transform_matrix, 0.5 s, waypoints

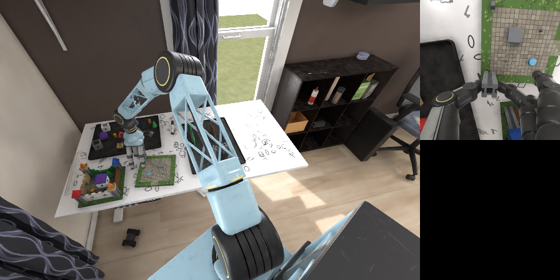R 813 28 77, -2 -1 -100, -83 56 1, 22, tips 0 -25 175, 30 96 176, 0 20 177, -30 96 176. Base. Camera 4 154 923, 55 -43 -72, -62 -79 0
matrix: -0.560 -0.828 -0.020 0.813 -0.828 0.561 -0.009 0.028 0.018 0.011 -1.000 0.077; gripper: 0.022; thumb: 0.000 -0.025 0.175; index: 0.030 0.096 0.176; middle: 0.000 0.020 0.177; ring: -0.030 0.096 0.176
base: 0.000 0.000 0.000

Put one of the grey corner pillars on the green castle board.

matrix: -0.560 -0.828 -0.019 0.813 -0.828 0.560 -0.009 0.029 0.018 0.011 -1.000 0.066; gripper: 0.007; thumb: 0.000 -0.015 0.172; middle: 0.000 0.003 0.170
